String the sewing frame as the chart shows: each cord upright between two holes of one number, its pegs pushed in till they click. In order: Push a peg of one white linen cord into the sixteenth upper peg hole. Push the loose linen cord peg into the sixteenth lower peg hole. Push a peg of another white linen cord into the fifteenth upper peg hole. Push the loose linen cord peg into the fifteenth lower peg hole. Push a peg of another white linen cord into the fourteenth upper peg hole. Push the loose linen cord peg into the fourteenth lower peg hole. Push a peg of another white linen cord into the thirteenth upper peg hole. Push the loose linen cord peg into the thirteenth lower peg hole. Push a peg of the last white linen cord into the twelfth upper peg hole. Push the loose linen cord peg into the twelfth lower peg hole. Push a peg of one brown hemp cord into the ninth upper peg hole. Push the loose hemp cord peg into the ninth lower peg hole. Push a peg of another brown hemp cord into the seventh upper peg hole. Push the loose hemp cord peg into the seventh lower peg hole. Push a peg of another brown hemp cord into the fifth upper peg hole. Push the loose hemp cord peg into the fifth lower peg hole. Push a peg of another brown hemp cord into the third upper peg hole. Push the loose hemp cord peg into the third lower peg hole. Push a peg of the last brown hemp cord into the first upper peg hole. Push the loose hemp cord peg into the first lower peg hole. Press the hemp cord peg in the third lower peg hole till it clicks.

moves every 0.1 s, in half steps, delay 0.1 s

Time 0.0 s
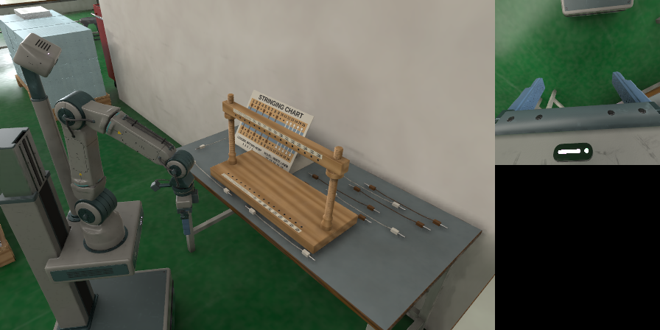C533 R448707483500600500486500599110e370612504

hold
R500496500
R500488500e500488500
R500476500e500474500
R500464500e502462500
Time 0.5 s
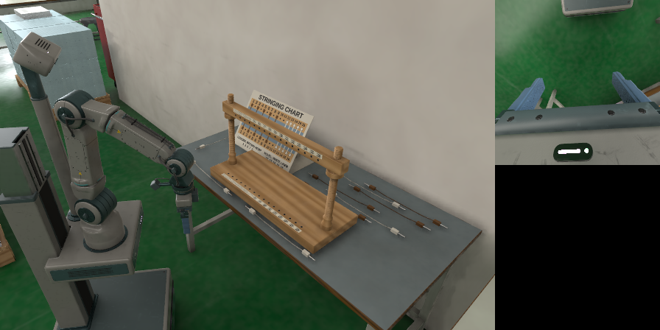C533 R448704483500600500486500599110e370610504

R500454500e498458500
R500446500e496456500
R500448500e496456500
R500454500e500456500
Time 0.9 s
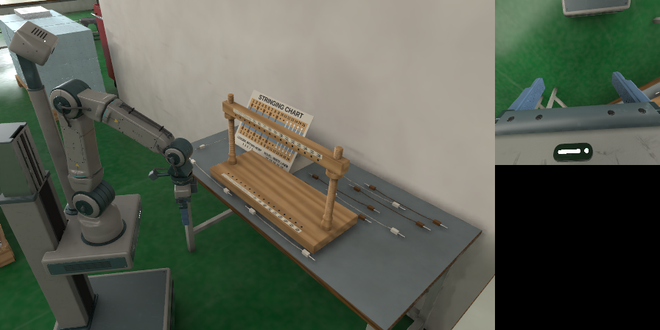C533 R448693483500600500486500599110e369601504

R500458500e502456500
R500458500e502456500
R500458500e500456500
R500456500e500456500
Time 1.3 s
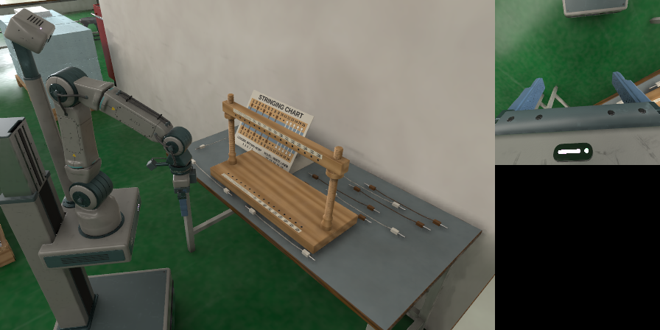C533 R448684483500600500486500599110e369592504

R500456500e500456500
R500456500e500456500
R500458500e500456500
R500456500e500456500
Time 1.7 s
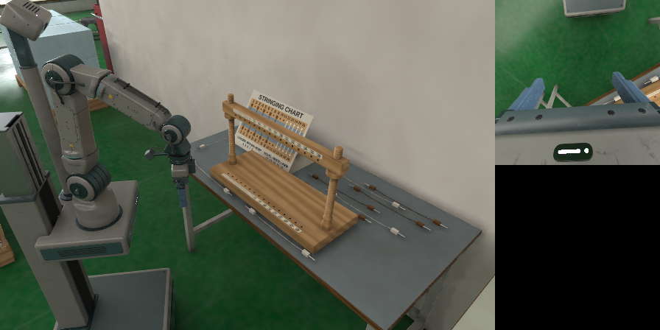C533 R448675483500600500486500599110e369582504

R500456500e500456500
R500456500e500456500
R500462500e502456500
R500472500e506458499
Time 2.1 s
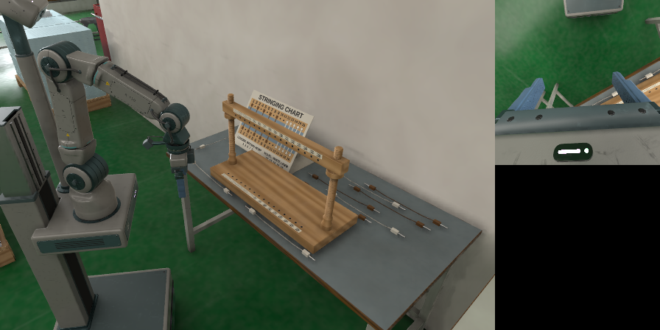C533 R448666483500600500486500599110e369573504

R500484500e506474499
hold
R500500500
hold
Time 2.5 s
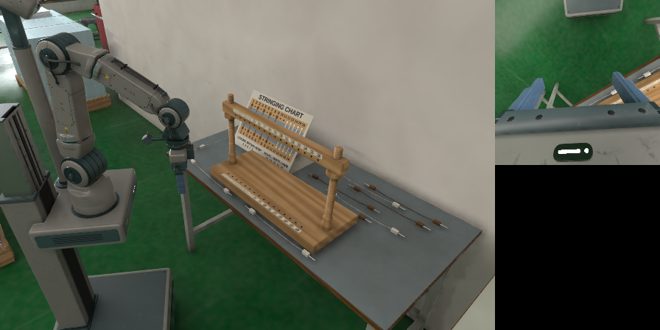C533 R448664483500600500486500599110e370570504

hold
hold
B508500500
B521500500
B536500500
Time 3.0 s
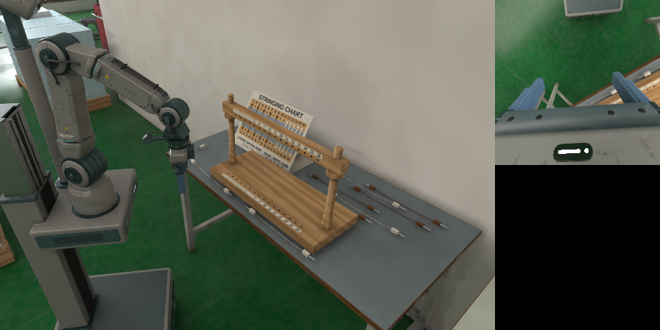C533 R449664483500600500486500599110e371570504

B549500500
B557500499
B561500499
B560500499
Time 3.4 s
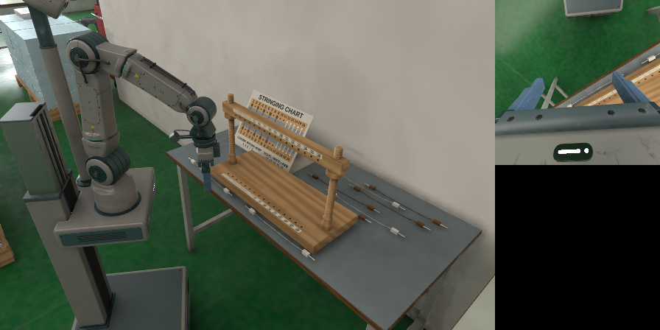C533 R471664486500600500487500599110e389570506

B555500500
B546500500
B534500500
B519500500
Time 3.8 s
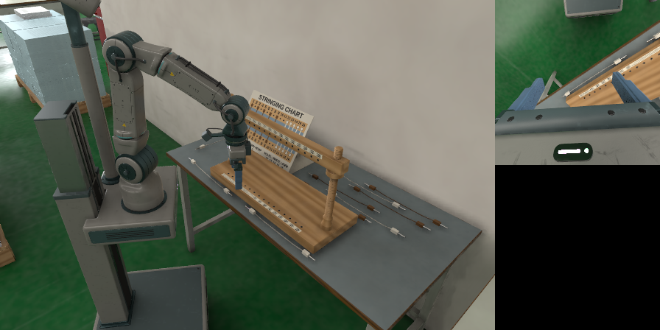C533 R494665489500600500487500599110e416570510

hold
hold
hold
hold
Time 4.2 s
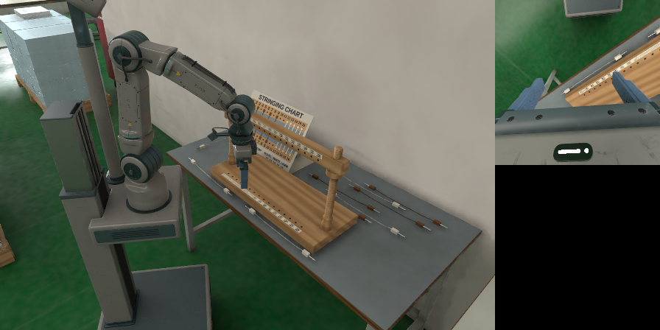C533 R495664489500600500487500599110e417570510

hold
hold
R506504499500502500460
R512512497500506500460
R521522494500510500460
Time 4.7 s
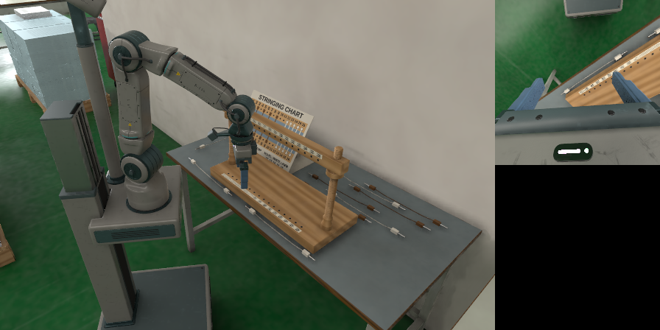C533 R496665489500600500488500599093e419570509

R531528490500514500460
R541538489500518500460
R549546486500522500485
R556552482500526500500
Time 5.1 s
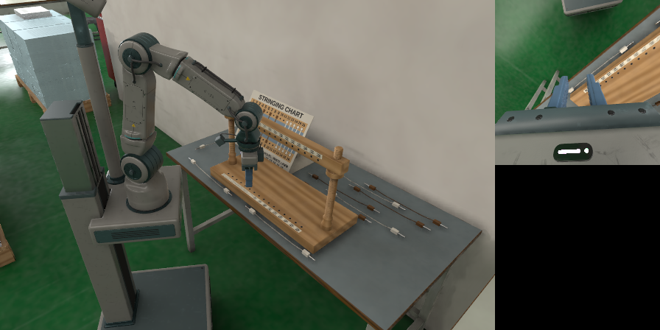C533 R503672487500600500499500600025e430572506

R562556479500530500500
R564562479500532498500
R564564483500530498500
R565562485500530498500
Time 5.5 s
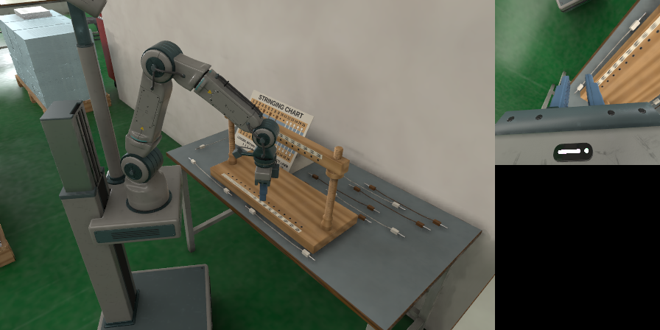C533 R516684483500600500521500598025e447578501

R567562484500530500500
R566564481500530500500
R566564479500530498500
R564562479500530498500
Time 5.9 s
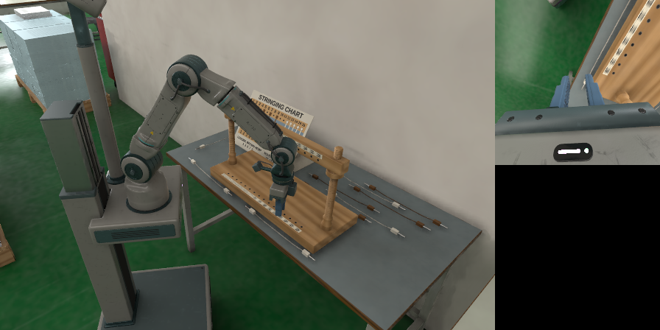C533 R528696480499600501539500592025e460585499

R564562481498532498500
R566564483498532500500
R567562484500530500500
R562556483500528498500
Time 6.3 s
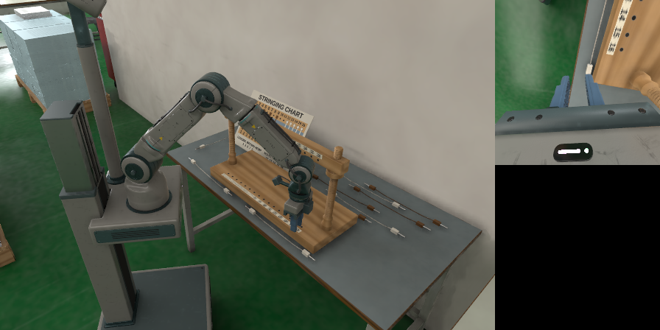C533 R543711476499600500561501579025e478601497

R555550484500524498500
R545540485500520498500
R535532488500516498500
R523522491500512498500
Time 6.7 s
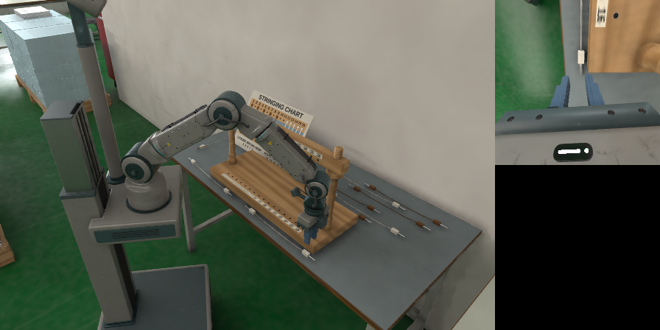C533 R553720473499600500573500569025e486610496

R515514494500508500500
R508506497
R504502500
hold
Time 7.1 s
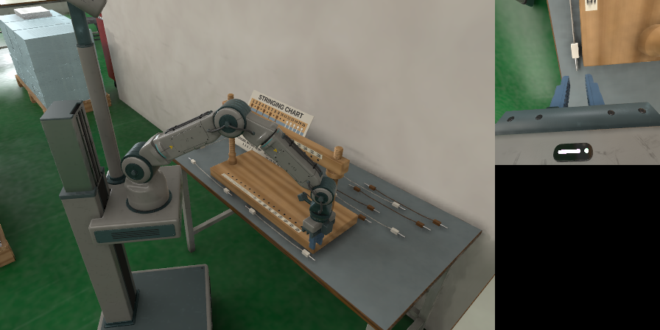C533 R557724472500600500577500564025e489615496

hold
R498506500
R498512498
R500524498
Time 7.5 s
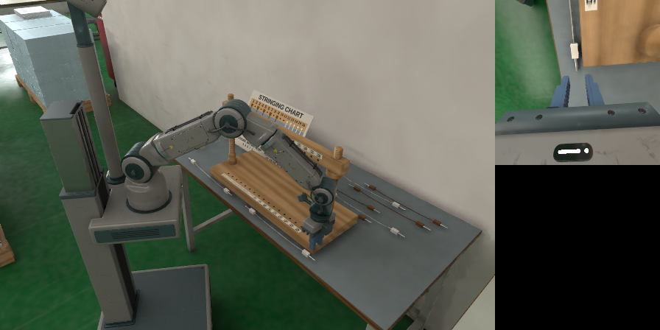C533 R557725472500600500577500564025e489616495

R502534500500500498500
R500544500
R498550496
R500548496
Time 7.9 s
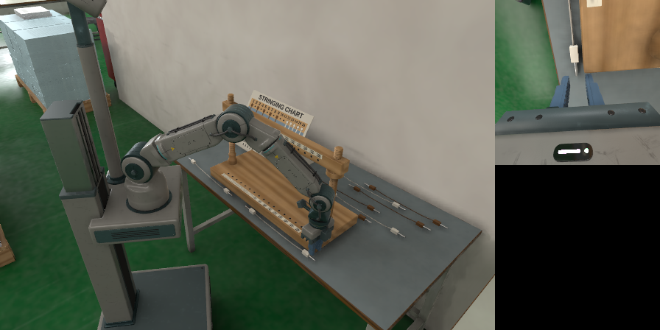C533 R557734471500600500577500564025e492621494

R500540498
R500528500
R500520500
hold
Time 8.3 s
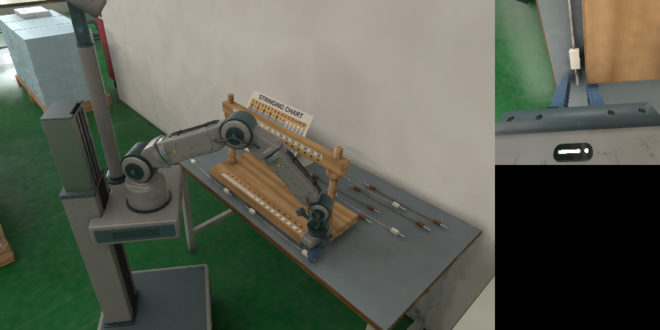C533 R557740471500600500577500564025e494625494

R500502500
hold
hold
R498500498500500500476
hold
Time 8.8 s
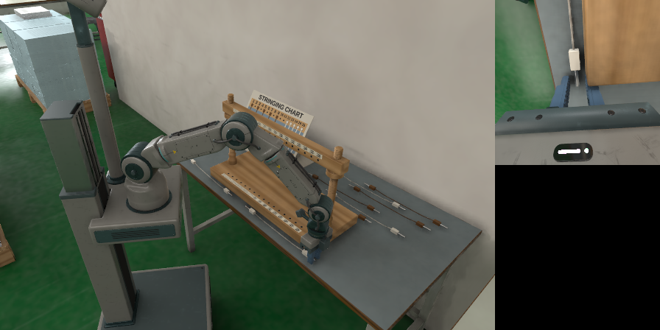C533 R557741471501600500577500564025e494625494

hold
R500500500
R504500496
R507500491
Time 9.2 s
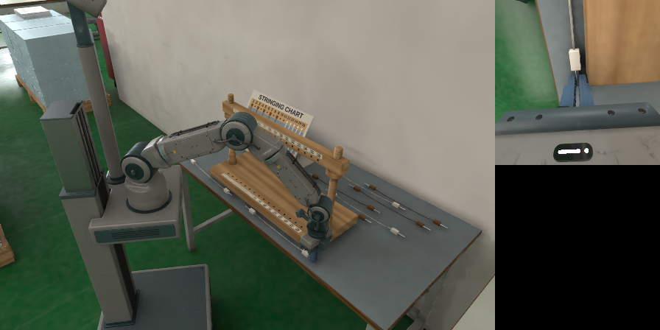C533 R557741471501600500577500564005e494625493

R512502485
R516502478
R519502472
R523502469
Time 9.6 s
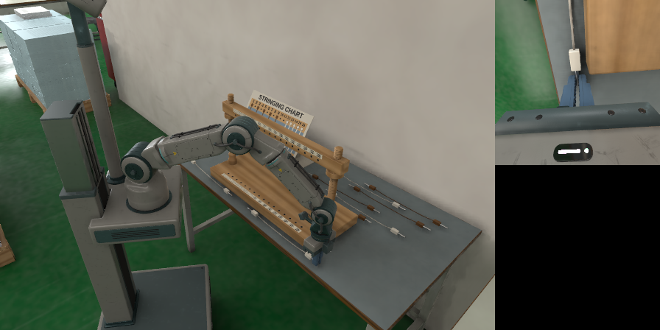C533 R560741466500600500577500564005e495629491

R525500469
R525498469
R521498471
R517500476
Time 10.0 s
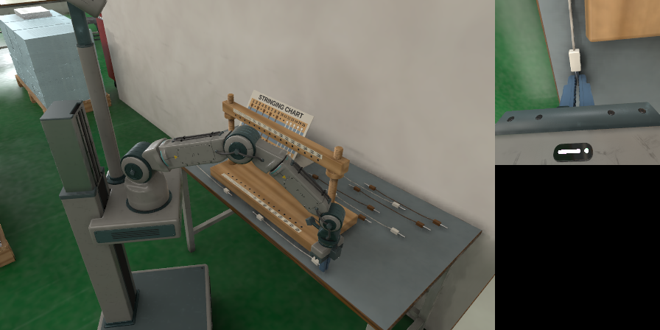C533 R565741460500600500577500564005e496635488

R512502483
R509500489
hold
R502500500
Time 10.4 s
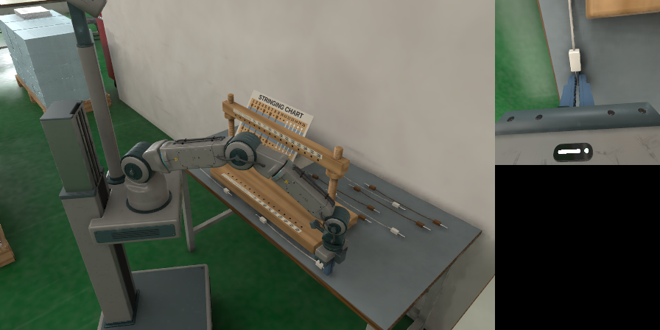C533 R567741457500600500577500564005e497638486

hold
hold
R500500500500500500519
hold
hold
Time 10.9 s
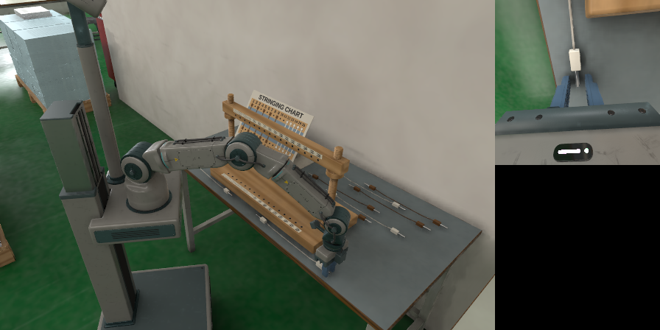C533 R567741457500600500577500564024e497638486

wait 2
R498498502
R496498504498500498500
R495498507493500495500
R491498509491500493500
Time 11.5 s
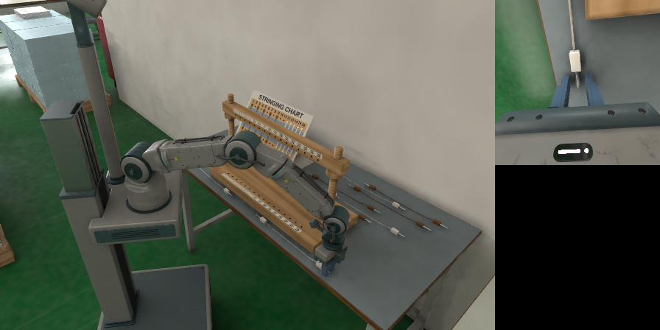C533 R567741458501600499577500564024e496637487

R489496511489500491500
R489498511487500489500
R489498511485500488500
R489498511485500488500
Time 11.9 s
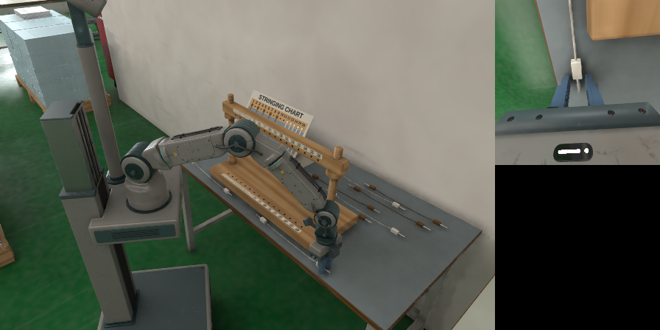C533 R565741461510599489577500564024e495628494

R489498511485500488500
R491500513485500488500
R491500511485500490500
R493498509487500491500
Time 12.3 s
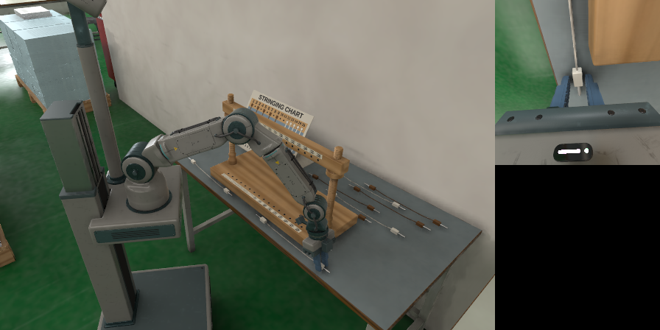C533 R563740463518596478577500564024e494623502

R495500507491500493500
hold
R500500500498500498500
hold
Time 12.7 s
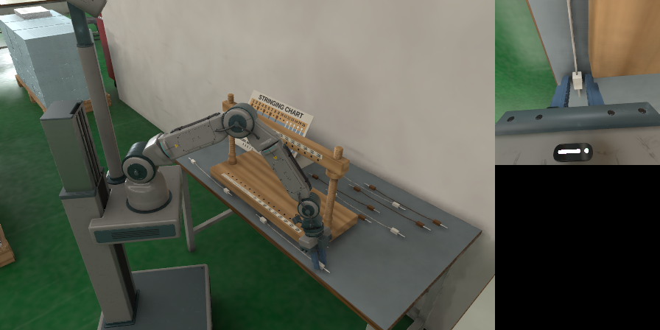C533 R562740464522594474577500564024e494622506

hold
hold
R500500500500500500476
hold
hold
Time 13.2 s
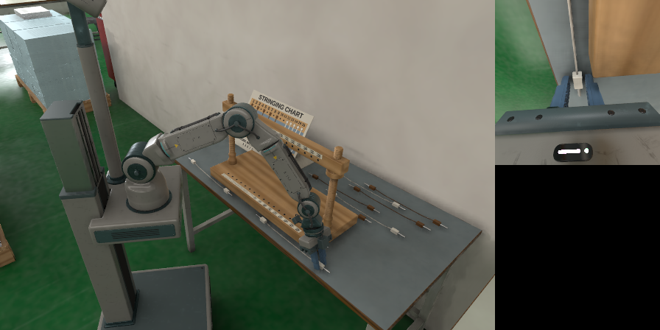C533 R562740464522594474577500564013e494622506

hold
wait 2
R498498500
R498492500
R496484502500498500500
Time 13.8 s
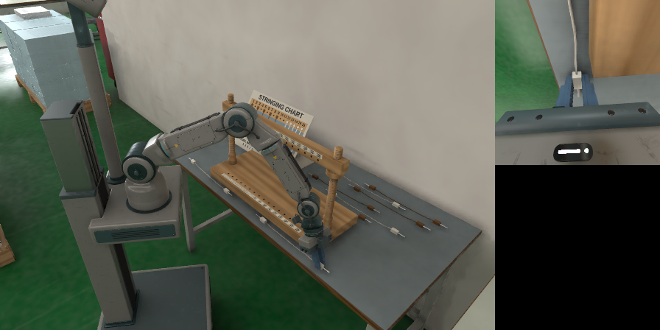C533 R562740464522594474577500564013e494622506

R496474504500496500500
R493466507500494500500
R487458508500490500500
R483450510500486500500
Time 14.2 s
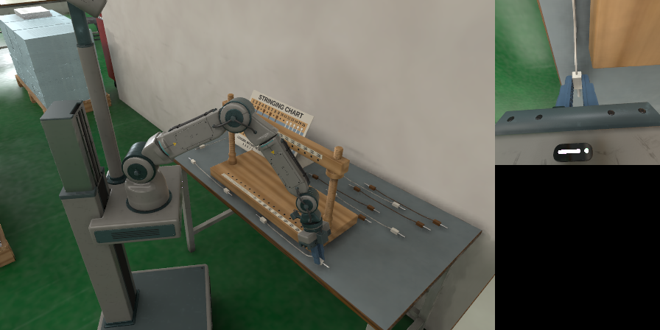C533 R560733465523594475573500568013e490616506

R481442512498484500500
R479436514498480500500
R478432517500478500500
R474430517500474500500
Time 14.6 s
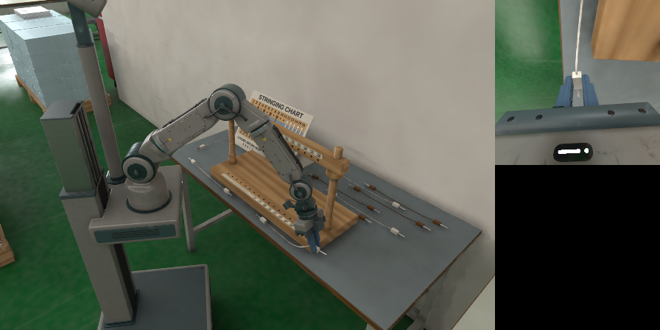C533 R557722468526594477565500576014e484607506

R476434523500472500500
R477438525500470500500
R478440523500470502500
R480442520500468502500
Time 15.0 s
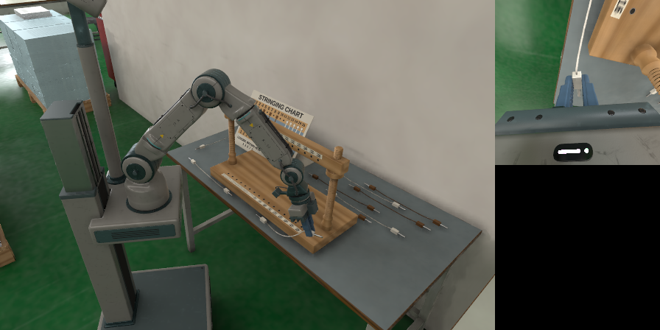C533 R551707473531594484545501589013e470593502

R484446522500468500500
R486450522502466500500
R484452520502466500500
R486452518500466500500
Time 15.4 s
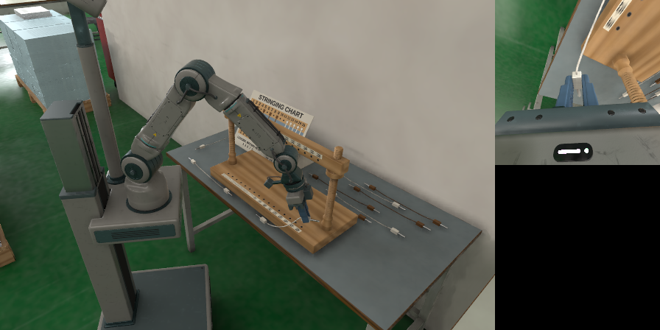C533 R547696477534594492522500597013e460586497

R486454520500466500500
R486456522500466500500
R484456520500466500500
R484454522500466500500
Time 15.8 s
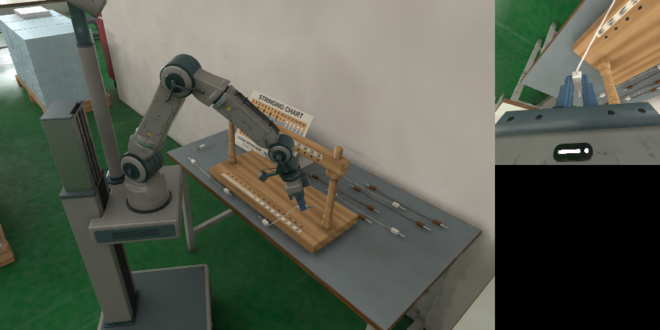C533 R545687481535594499501501600013e454583495

R482454522502466502500
R484454522502466502500
R488456521500468500500
R493460523500468500500
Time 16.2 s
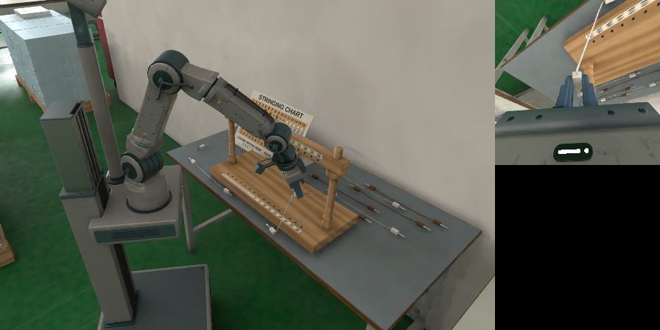C533 R541676486534594509473501596013e445579493

R494462521500470500500
R498462516500472500500
R500464516500474500500
R502468518500476500500
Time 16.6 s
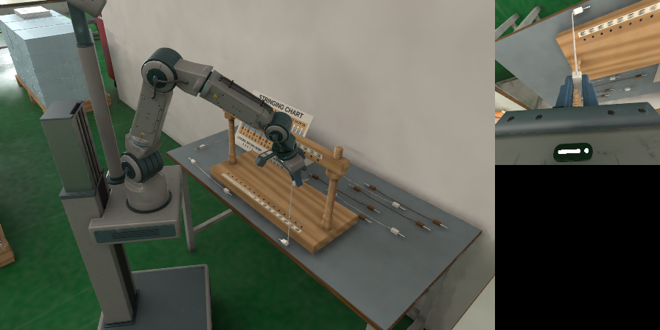C533 R540669490531594515454501589013e442578493

R506470515502478500500
R506474513502480500500
R505480509500484500500e501504488
R505484509500488500500e501504490
